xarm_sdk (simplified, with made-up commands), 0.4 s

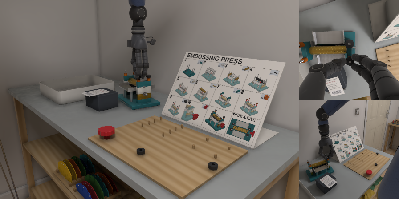R 761 -40 163, 0 0 -100, -25 -97 0, 13, tips 0 -19 176, 15 16 178, -15 17 177. Base. Camera 107 -975 389, 58 76 -29, 79 -61 0
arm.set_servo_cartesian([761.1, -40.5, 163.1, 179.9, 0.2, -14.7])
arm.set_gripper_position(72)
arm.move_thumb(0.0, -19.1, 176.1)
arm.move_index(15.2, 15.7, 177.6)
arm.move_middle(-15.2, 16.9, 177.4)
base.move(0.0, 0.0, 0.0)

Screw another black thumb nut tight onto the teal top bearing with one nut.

arm.set_servo_cartesian([762.3, -42.0, 162.5, 180.0, 0.5, -61.9])
arm.set_gripper_position(0)
arm.move_thumb(0.0, -11.2, 173.5)
arm.move_index(15.2, 10.3, 176.0)
arm.move_middle(-15.2, 10.8, 175.3)
